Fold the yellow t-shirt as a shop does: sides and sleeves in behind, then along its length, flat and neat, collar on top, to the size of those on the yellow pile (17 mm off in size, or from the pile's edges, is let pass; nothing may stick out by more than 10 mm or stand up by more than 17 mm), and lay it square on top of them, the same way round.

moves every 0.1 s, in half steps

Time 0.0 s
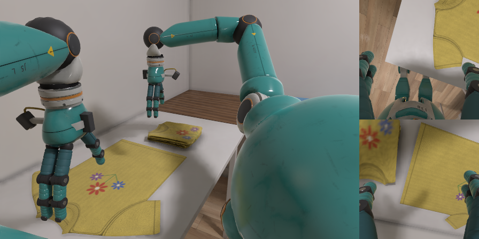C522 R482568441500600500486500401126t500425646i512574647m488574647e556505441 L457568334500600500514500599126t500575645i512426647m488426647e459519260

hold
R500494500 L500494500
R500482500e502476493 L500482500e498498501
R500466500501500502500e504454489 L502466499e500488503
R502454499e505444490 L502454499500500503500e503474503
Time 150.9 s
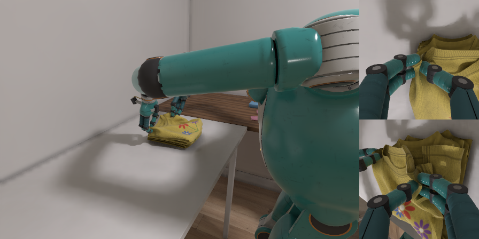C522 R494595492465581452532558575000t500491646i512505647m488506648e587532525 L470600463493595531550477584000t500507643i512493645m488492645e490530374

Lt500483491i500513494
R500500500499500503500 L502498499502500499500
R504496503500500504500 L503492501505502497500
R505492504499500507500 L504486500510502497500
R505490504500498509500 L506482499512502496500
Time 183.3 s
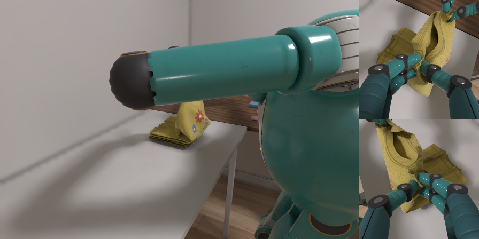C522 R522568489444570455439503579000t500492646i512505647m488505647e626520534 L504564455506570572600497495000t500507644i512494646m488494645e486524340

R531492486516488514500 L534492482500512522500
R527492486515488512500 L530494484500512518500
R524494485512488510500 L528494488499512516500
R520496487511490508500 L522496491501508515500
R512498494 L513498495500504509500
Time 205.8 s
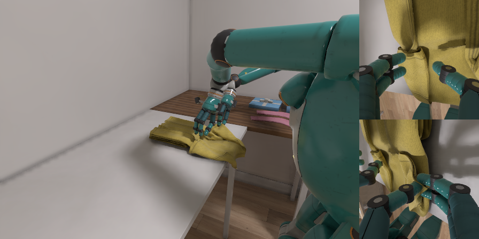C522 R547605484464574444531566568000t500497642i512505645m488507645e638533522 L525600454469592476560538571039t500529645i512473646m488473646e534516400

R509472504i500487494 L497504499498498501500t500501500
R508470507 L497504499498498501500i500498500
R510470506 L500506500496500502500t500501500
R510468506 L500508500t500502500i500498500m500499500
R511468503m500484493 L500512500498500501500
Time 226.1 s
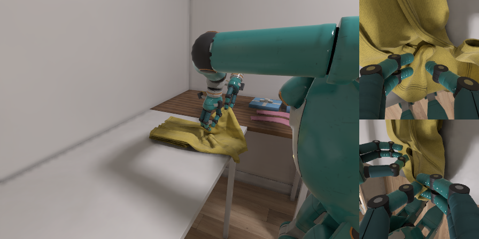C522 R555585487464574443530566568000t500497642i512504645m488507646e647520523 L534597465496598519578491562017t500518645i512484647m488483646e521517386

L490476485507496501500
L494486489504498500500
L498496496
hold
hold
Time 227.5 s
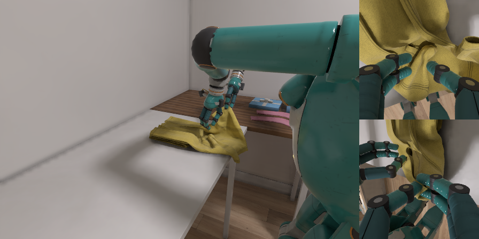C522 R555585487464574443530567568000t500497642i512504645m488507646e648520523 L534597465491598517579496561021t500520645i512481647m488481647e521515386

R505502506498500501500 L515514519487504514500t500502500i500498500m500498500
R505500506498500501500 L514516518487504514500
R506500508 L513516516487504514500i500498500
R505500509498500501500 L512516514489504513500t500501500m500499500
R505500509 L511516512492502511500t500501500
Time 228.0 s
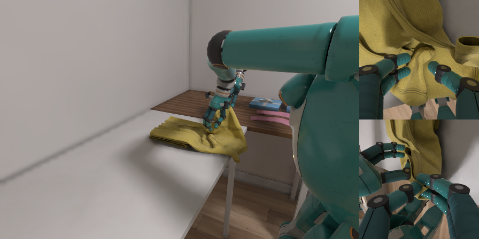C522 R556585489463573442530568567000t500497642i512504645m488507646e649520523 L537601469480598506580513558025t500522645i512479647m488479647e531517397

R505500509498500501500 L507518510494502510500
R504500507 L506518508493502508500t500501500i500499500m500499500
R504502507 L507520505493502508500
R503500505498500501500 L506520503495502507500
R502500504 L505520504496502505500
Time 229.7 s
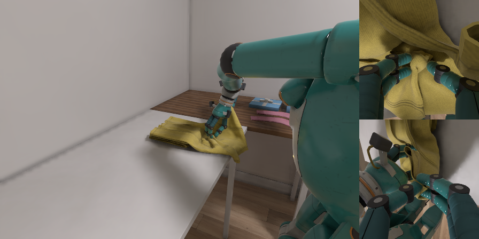C522 R557585491463572441529569566000t500497642i512504645m488507646e650520523 L539611471471596500580524555019t500518644i512482646m488482646e541524405

Lt500499500i500502500m500501500
Lt500494498i500506498m500505498
L497500499t500500501i500500501m500500501
Lt500494498i500505499m500505499
Lt500489496i500508497m500509497
Lt500485494i500512496m500512496
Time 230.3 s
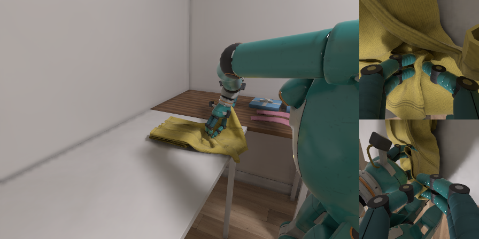C522 R557585491463572441529569566000t500497642i512504645m488507646e650520523 L539611471471596500580524555004t500510642i512489644m488489644e541524405

Lt500488495i500510496m500510496
Lt500491496i500508497m500508497
Lt500494498i500506498m500506498
L500498500t500493497i500507498m500507498
L501498502t500493497i500507498m500507498
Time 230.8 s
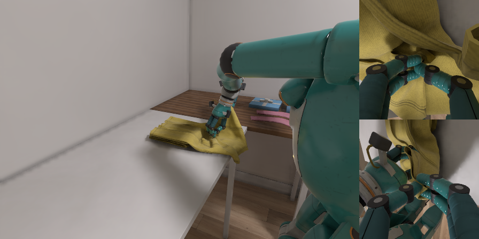C522 R557585491463572441529569566000t500497642i512504645m488507646e650520523 L539611471471596500580524555000t500502639i512496643m488496642e541524405

L501498502t500492497i500508497m500507498
L503498501t500491496i500509496m500508497
L503496501t500491496i500509496m500508497
Lt500490495i500510496m500509496
hold
Lt500490495i500510496m500509496
Lm500509496
Li500511495
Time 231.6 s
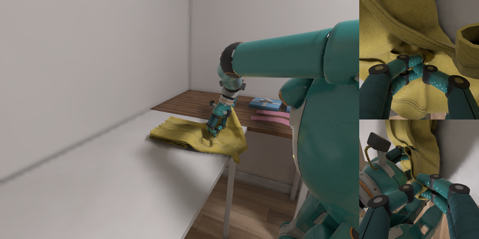C522 R557585491463572441529569566000t500497642i512504645m488507646e650520523 L539610471471596500580524555000t500500640i512498644m488498643e541524405

Lt500489494m500510496
hold
L500496500t500494497i500507497m500506498
L500492500t500506502i500497501m500496501
L501488497t500514505i500490503m500489503
L501486497502500499500m500490503
L501484497t500515504i500488502m500488502
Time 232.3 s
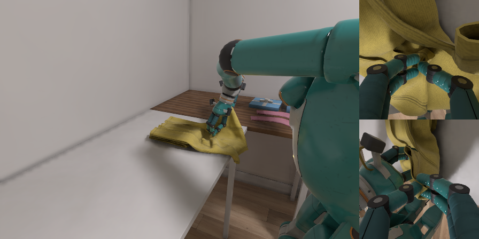C522 R557585491463572441529569566000t500497642i512504645m488507646e650520523 L539608471471596500580524555002t500510644i512491646m488491646e540522404

L501484497502500499500t500506502i500494501m500495501
L500484496502500499500t500508500i500492500m500492500
L500484496504502498500t500503500i500496500m500496500
L500486496t500507500i500493500m500493500
L500486496502500499500t500503500i500496500m500497500
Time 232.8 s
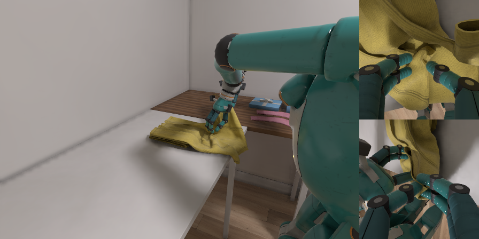C522 R557585491463572441529569566000t500497642i512504645m488507646e650520523 L539604470472596503581522555020t500519645i512482647m488482647e537518402

L503488496502500499500t500506500i500494500m500495500
L501490497504500498500m500496500
L499494498t500503500
Li500499500
hold
hold
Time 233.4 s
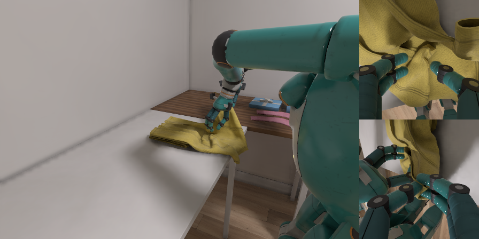C522 R557585491463572441529569566000t500497642i512504645m488507646e650520523 L540602469473596505581520555032t500525646i512476647m488476647e535516401

L499506503498510496500t500501500i500499500m500499500
L497514504496520493500
L495518503496522493500m500499500
L496518505499522494500t500501500i500499500m500499500
L497516504499518494500t500501500i500499500m500499500
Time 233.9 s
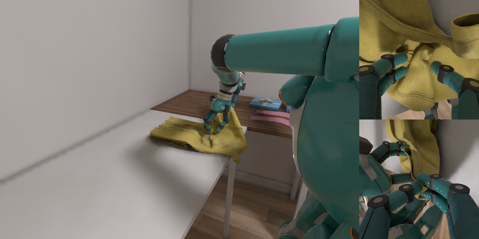C522 R557585491463572441529569566000t500497642i512504645m488507646e650520523 L539605470479598506589517541034t500526646i512475647m488475647e534519400

L499516503499516494500
L499518503500512496500
L498520501501508497500
L500522500501506497500
L500522500501504497500
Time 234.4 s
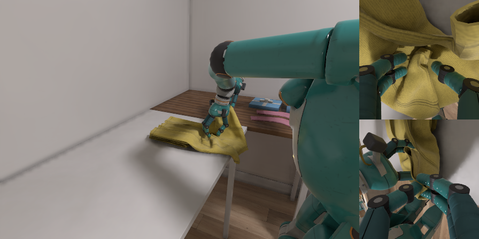C522 R557585491463572441529569566000t500497642i512504645m488507646e650520523 L539609471483598508594514532035t500527646i512474647m488474647e534523399

L500516500499504498500
L500510500
L500506500
hold
hold
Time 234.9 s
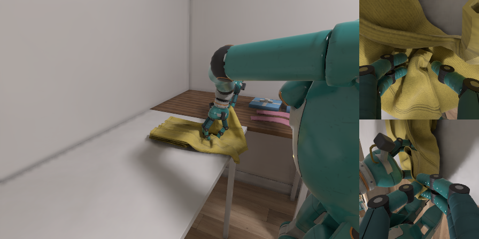C522 R557585491463572441529569566000t500497642i512504645m488507646e650520523 L539613471484598508595513530035t500527646i512474647m488474647e534525399

Lt500499500i500501500m500501500
Lt500496499i500503499m500504499
Lt500491497i500507498m500507498
L500502500t500484495i500512497m500512497
Lt500479492i500517495m500517495
Lt500482493i500515495m500515495
Lt500504504i500500502m500499502
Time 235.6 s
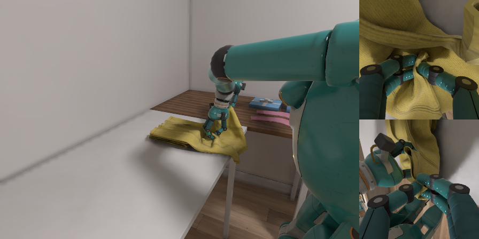C522 R557585491463572441529569566000t500497642i512504645m488507646e650520523 L539613471484598508594513530000t500507639i512490642m488490643e534525399

Lt500505504i500498502m500498502
Lt500497500i500504500m500504500
Lt500489495i500509497m500509497
Lt500490496
Li500505499m500506499
Lt500494498i500506498m500506498
L500498500t500493497i500507498m500507498
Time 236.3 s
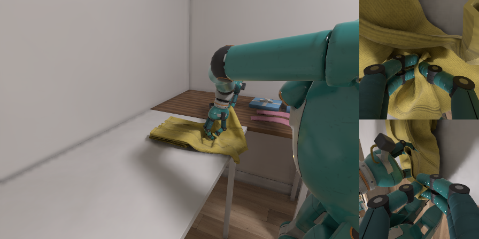C522 R557585491463572441529569566000t500497642i512504645m488507646e650520523 L539613471484598508594513530000t500506641i512492644m488492644e534525399

Lt500490496i500509497m500509497
Lt500488495i500511496m500511496
Lt500487494i500512495m500512495
L500498500t500486492i500513494m500513494
Lt500485492
Lm500513494
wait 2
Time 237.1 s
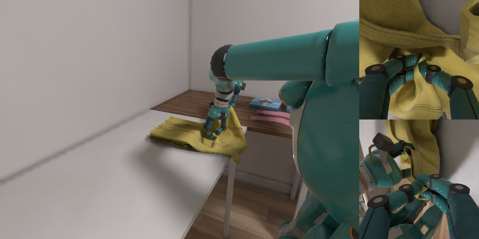C522 R557585491463572441529569566000t500497642i512504645m488507646e650520523 L539612471484598508594513530000t500505642i512492645m488492645e534525399

L499490498502500499500
L500478496502498499500
L501472493502498499500
L501472488502496499500
L500472487504496498500
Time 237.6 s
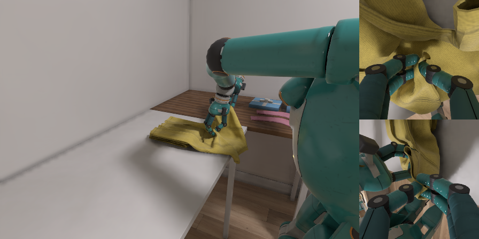C522 R557585491463572441529569566000t500497642i512504645m488507646e650520523 L539607469485598509594511532000t500505642i512492645m488492645e531521397

L499470485503496496500
L498470483504494495500
L498470483505494497500
L496470479504494495500
L494472476506492495500
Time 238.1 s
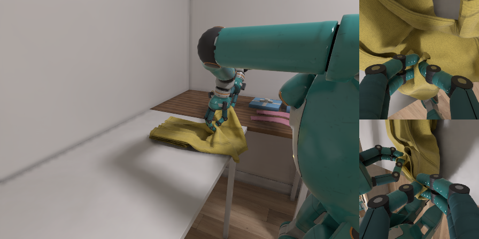C522 R558585491463572441529569566000t500497642i512504645m488507646e650520523 L538598464488598513592506538000t500505642i512492645m488492645e525515391

L493474474505492493500
L496476475505492493500
L497480477505492493500
L495484478503494494500
L494488480503494494500
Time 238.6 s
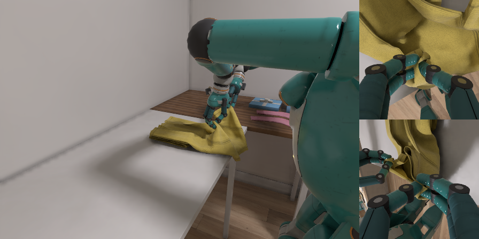C522 R557585491463572441529569566000t500497642i512504645m488507646e650520523 L537593458493598518590499544000t500505642i512492644m488492645e518511382

L496490484503494494500
hold
hold
hold
L500500500
hold
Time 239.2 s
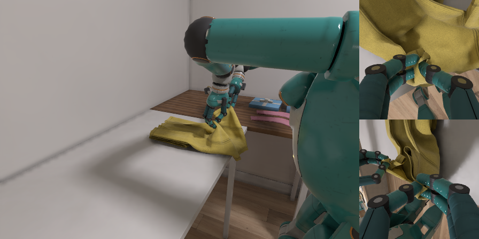C522 R557585491463572441529569566000t500497642i512504645m488507646e650520523 L537592456495598519589496546000t500505642i512492644m488492645e516510379

hold
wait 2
R499498498 L498494492504498498500
R500496496502500499500 L495488482504496495500
R499494494 L494484476505494493500e482486466
R499494494502500499500 L495484473507492492500e481486460
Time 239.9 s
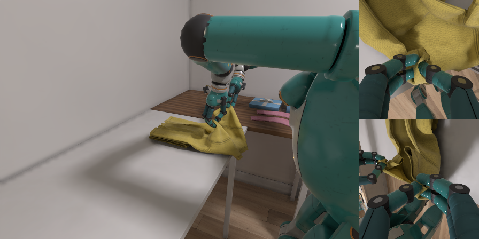C522 R557584491463572442529569567000t500497642i512504645m488507646e650520523 L536590453497598521587492548000t500505642i512492644m488492645e514508374

R498492496 L493484470509490491500
R497490495502500499500 L492482468511490490500
R498492492 L489484465510490488500
R498492492502500499500 L488484464510490488500
R498492492504500498500 L490484463509488486500
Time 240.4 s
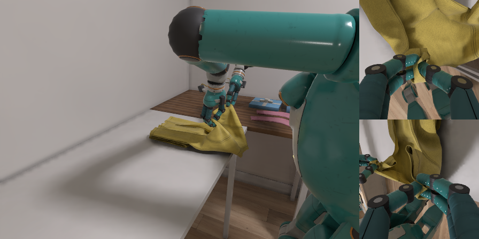C522 R557582489464574443530567568000t500497642i512504645m488507646e650518523 L533585444504595530581479555000t500505642i512492644m488492645e508507359

R498492492 L489488461509488486500
R498494492502500499500 L487492462510488486500
R498494492502500499500 L488492464510488486500
R498492492 L488492464509490486500i500513494
R499492494502500499500t500516491 L488494464509490486500
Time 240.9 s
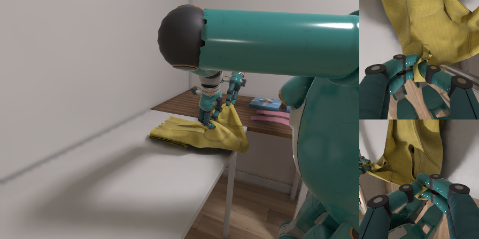C522 R556580487465575444531566569000t500497642i512504645m488507646e649517523 L530582434512591539571464561000t500505642i512492644m488492645e505509342

R499492494 L489494465509490486500
R501494493502500499500 L491496469508490489500
R500494496502500499500m500484492 L492498472506492490500
R500496496i500487493 L493500479504494491500
L496500488e501496481
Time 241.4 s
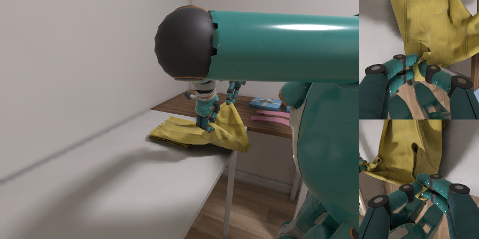C522 R556579485465576445531564570000t500497642i512504645m488507646e649516523 L528581427517587547562454564000t500505642i512493644m488492645e506511328

L498500496
L500500500500500500500
hold
L500500500
hold
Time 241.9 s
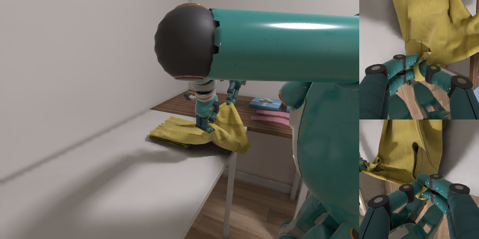C522 R556579485465576445531564570000t500497642i512504645m488507646e649516523 L528581426518586547561453564000t500505642i512493644m488492645e506510328

hold
hold
hold
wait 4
R495500494505500497500 L498504496504500498500
R491500487509500495500 L497508495505498497500
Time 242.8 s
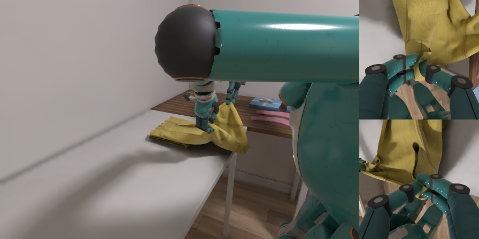C522 R556579485466577447532563571000t500497642i512504645m488507646e648516523 L528581426518586548561452563000t500505642i512493644m488492645e506510327

R489502479509500495500 L495512491504498495500
R489506479511502494500 L494514489506498495500
R488506477512502494500 L493516490509498495500
R487506475512502494500 L493516490509498495500
R484508474512502494500 L492516489508498494500
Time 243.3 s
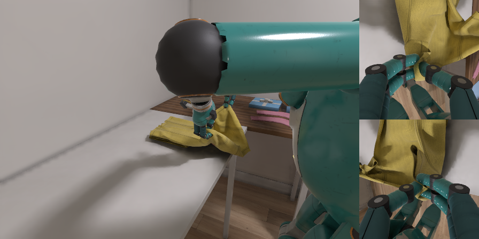C522 R552581478470585456536553577000t500497642i512504645m488507646e641516524 L526586423521581554557445561000t500505642i512493644m488492645e507514322

R483510473514500493500 L492518489508498494500
R484510470514500493500e455496496 L492518489506498495500
R483512468514502493500 L493516490506498495500
R483514468514502493500 L493516490508498494500
R483516468514502493500 L494516492508498494500
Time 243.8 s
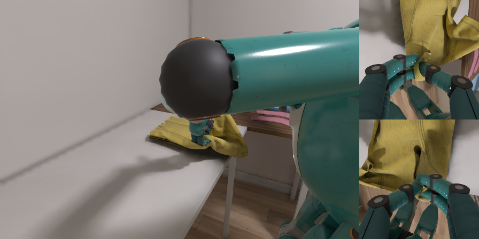C522 R548584470476592468540539583000t500497642i512504645m488507646e629516522 L524590421525576560552437558000t500505642i512493644m488492645e508520316

R484518470516500492500 L494514492506500495500
R483520471516500492500 L495510494
R484522470514502493500 L496506497502500499500
R484524470514502493500 L500502500
R485526472514500493500
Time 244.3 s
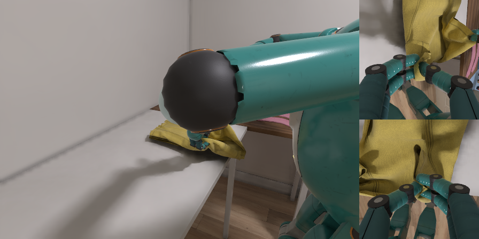C522 R543590463483597481543525587000t500497642i512504644m488507646e614519518 L523592420526574562551435556000t500505642i512493644m488492645e509522314

R483524473515500494500
R487524475513502495500
R490524476512502494500
R491526478512502494500
R490526480511500494500
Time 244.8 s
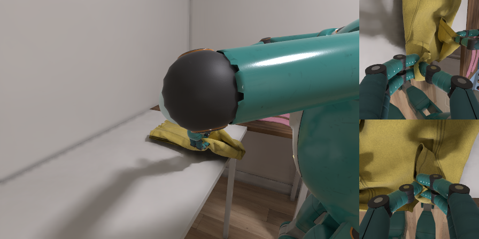C522 R540597457489599493546511588000t500497642i512504644m488507646e601523512 L523592420526574562551435556000t500505642i512493644m488492645e509522314

R491526482511500494500
R489524483511502494500
R492524484509502495500
R493524486508500498500
R495522487508500498500
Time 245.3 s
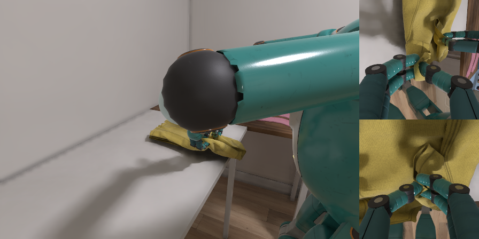C522 R538604453493600502546502589000t500497642i512504644m488507646e592526505 L523592420526574562551435556000t500505642i512493644m488492645e509522314

R496518488505500497500
R497510495
hold
R500500500
hold
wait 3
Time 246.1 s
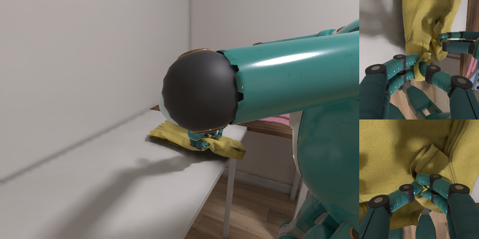C522 R538606452494600503546500589000t500497642i512504644m488507646e590528503 L523592420526574562551435556000t500505642i512493644m488492645e509522314

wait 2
R495500496502500499500
R490500489504500498500
R490500485505500497500
R491500487507502496500
R489502488507502496500
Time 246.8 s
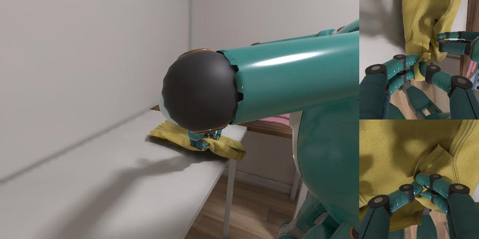C522 R536606449496600507547496588000t500497642i512504644m488507646e586528499 L523592420526574562551435556000t500505642i512493644m488492645e509522314

R490504489507500496500
R491508491507500496500
R494510492507500496500
R494512492507500496500
R495514494507500496500
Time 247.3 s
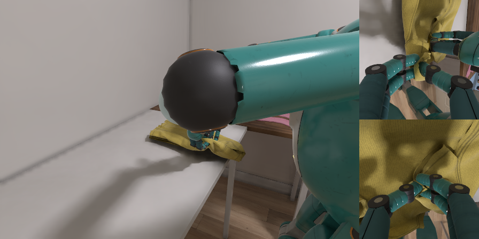C522 R533608447499599513547489588000t500497642i512504644m488507646e581529493 L523592420526574562551435556000t500505642i512493644m488492645e509522314

R495516496508500498500
R496514497506502499500
R499508498
hold
hold
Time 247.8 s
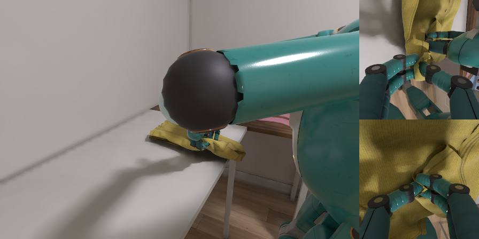C522 R533611446501599517547484587000t500497642i512504644m488507646e579530490 L523592420526574562551435556000t500505642i512493644m488492645e509522314

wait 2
R499502498t500513493i500490495m500486493
R498502496498500501500t500503498i500498499m500495497
R497502495496498500500t500492502i500507502m500504500
R495500496496498502500t500489503i500509502m500506501
R495500496496500502500t500486503i500512502m500509501
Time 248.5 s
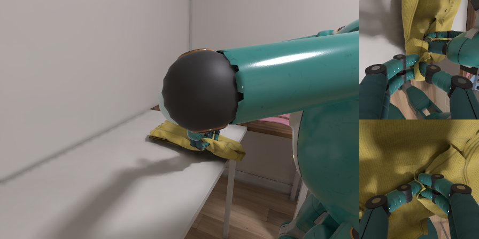C522 R532611445500599515546487588000t500492644i512508646m488509646e579531491 L523592420526574562551435556000t500505642i512493644m488492645e509522314

R497500495496500502500t500491502i500508501m500507501
R499498494496500502500t500494501
R498494492496500502500i500503500m500503500
R497490495495500503500
R496488497495500503500
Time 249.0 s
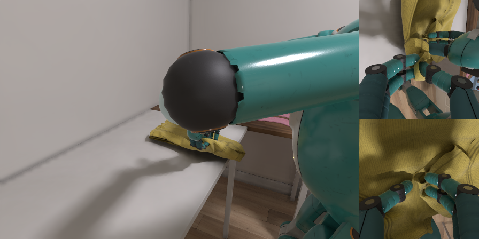C522 R531610444498599511547491588018t500482646i512517646m488517647e579530491 L523592420526574562551435556000t500505642i512493644m488492645e509522314

R498484496495500503500
R500480496493500504500t500499500i500501500m500501500
R499478498491500505500
R501476502489498506500t500498500i500502500m500502500 L499500498
R504476507489498506500t500499500i500501500 L499504494
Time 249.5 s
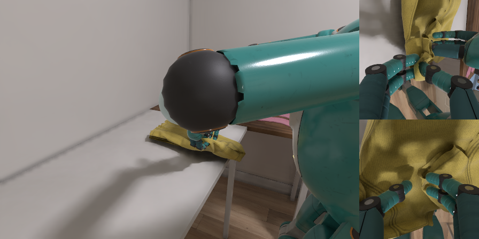C522 R531604443494600504546499589020t500481646i512518647m488518647e582528495 L523592420527574562551435556000t500505642i512493644m488492645e509522314

R507476514488500506500t500498500i500502500m500502500 L496508488502500499500
R513476525485500506500i500502500m500502500e537484541 L494512485
R516474535486498507500t500497500i500503500m500503500 L493516483502500499500
R518474543486498507500i500503500 L493518483
R520476543484498508500t500496500i500504500m500503500 L494520480
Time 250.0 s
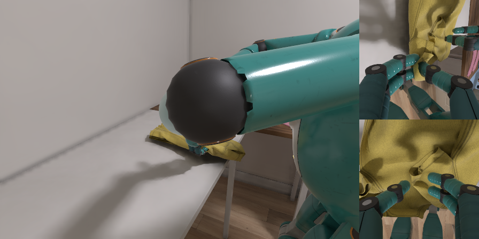C522 R534598449488599493545512588025t500478646i512521647m488521647e594525507 L522595416527573562551434556000t500505642i512493644m488492645e510525310

R519478540484498508500m500503500 L493520481
R517480536485498506500t500496500i500503500m500504500 L493520481
R517482536485500506500i500502500 L493522483
R514484536486500507500t500497500i500503500m500504500 L494524485
R514486536486498507500i500503500 L494526488
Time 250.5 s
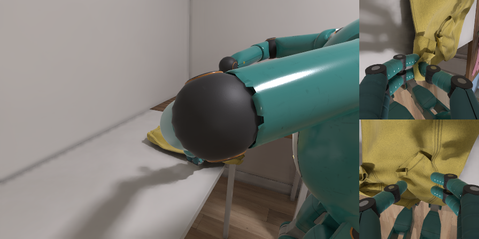C522 R539592459481596479543527586034t500473646i512525647m488525647e610523516 L520601411527573563551434555000t500505642i512493644m488492645e512528307

R514488536486498507500t500497500i500504500m500503500 L494526488498500501500
R515490533486500507500t500497500m500503500 L494526489
R515490533488500506500t500496500i500503500m500503500 L497524490496498502500
R514490531488498506500i500503500m500503500 L498522492496498502500
R512490532488498506500t500497500i500503500m500503500 L499520494496500502500
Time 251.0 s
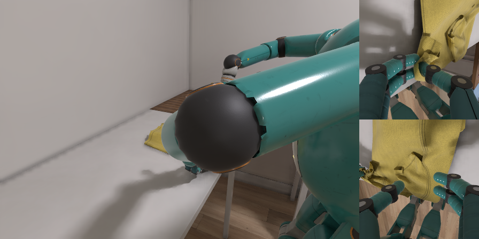C522 R543589469474590466539542582044t500469646i512530647m488530647e624522521 L519608408526575561551436557000t500505642i512493644m488492645e513530306

R511494530487500505500t500497500i500503500m500503500 L500520496496500502500
R512494528489500506500 L498516496496500502500e496498509
R508496516493500504500i500502500
hold
hold
